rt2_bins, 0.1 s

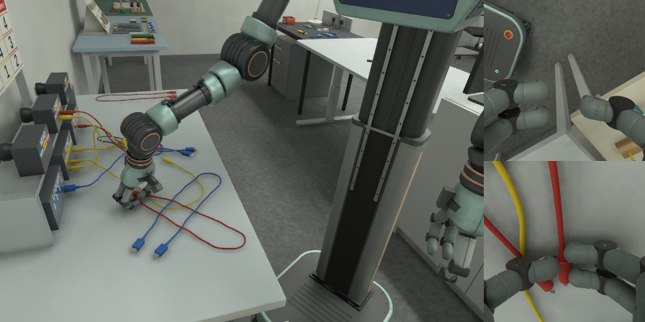R 516 -382 3, 3 -26 -97, 99 11 0, 4, tips 0 -12 129, 12 8 130, -12 11 131. L 352 273 171, 8 -1 -100, 92 39 7, 24, tips 0 21 129, 12 -20 131, -12 -20 130. Base. Camera 848 282 580, -63 -56 -53, -69 72 5

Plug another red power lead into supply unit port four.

0 128 128 128 128 128 128 254 128 128 128 128 128 128 128 128 128 128 128 128 128 128 128 207 128 128 128 128 128 128 128 128 128 128 128 128
